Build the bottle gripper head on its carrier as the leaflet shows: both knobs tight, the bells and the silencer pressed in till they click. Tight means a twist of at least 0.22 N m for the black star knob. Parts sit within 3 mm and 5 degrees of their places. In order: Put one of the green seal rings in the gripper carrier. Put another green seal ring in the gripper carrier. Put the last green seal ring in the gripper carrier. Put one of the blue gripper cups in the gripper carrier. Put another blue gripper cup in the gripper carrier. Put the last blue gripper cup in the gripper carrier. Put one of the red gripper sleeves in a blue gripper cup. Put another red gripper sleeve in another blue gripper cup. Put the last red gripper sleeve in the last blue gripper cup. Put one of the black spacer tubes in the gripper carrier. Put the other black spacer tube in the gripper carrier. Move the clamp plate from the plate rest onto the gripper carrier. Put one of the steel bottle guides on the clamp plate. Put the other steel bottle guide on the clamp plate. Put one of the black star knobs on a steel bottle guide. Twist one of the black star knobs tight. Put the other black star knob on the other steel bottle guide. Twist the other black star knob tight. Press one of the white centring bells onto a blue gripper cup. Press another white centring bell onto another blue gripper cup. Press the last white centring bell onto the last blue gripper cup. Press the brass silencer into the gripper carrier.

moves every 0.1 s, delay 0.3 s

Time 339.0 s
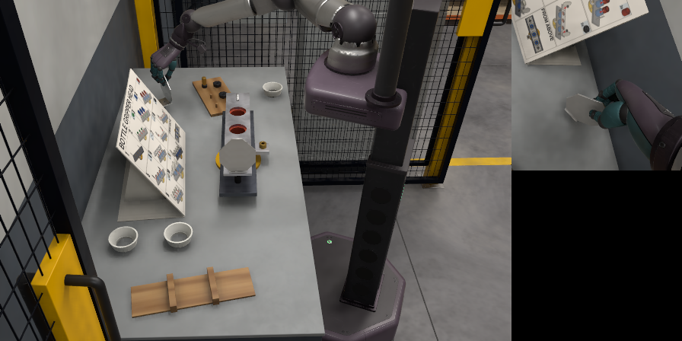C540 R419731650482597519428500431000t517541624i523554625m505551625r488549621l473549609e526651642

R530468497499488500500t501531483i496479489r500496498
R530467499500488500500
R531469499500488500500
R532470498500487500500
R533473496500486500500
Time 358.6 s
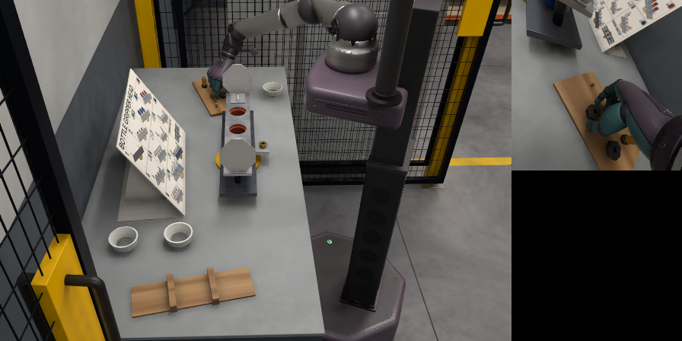C540 R470756668500600500438500421022t515522625i515573626m506543574r490540566l479539560e548664647

Rt500503499i500496499
Rt500507498i501491498m500500499r500500498l500500498
Rt501513496i502487496m500500497r500500497l501500497
Rt501514496i502487496r500500497
Rt501515496i502486496m500500497r500500497l501501497
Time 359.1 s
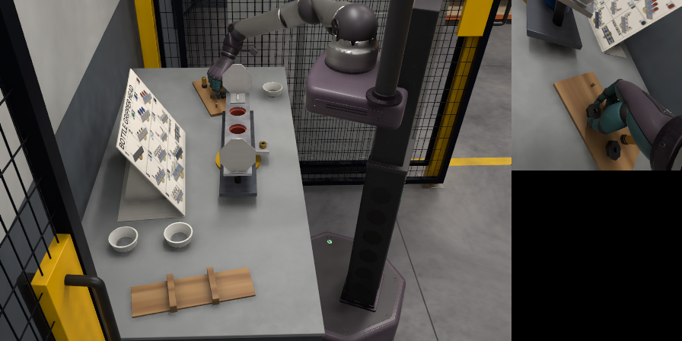C540 R470756668500600500438500421016t515525625i515568626m506543574r490540566l479539560e548664647

Rt501514497m500500497r500500497
Rm500500497r500500497l500500498
Rm500500497r500500497l500500498
hold
Rm500500497r500501497l500501498
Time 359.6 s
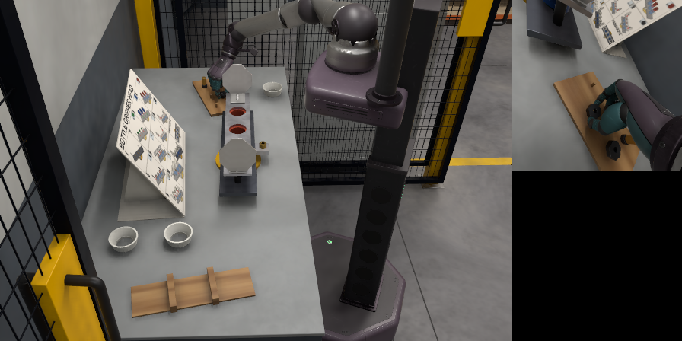C540 R470756668500600500438500421015t515526624i515567625m506544570r490540561l479540555e548664647

hold
Rm500500497l500501498
hold
Rm500501498r499501499l500501499
R501498499
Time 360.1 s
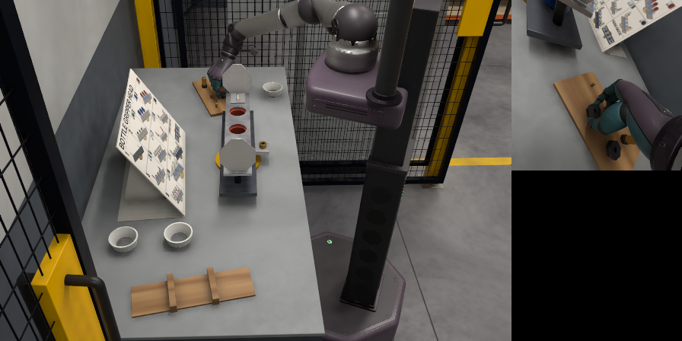C540 R470756668500600500438500421015t515526624i515567625m506544565r490541557l478541552e548664647

R501494499
R501487499r500502499
R501479499
R501472499e508485506
R501463498500498499500
R501457494500495499500
R501452491500491500500
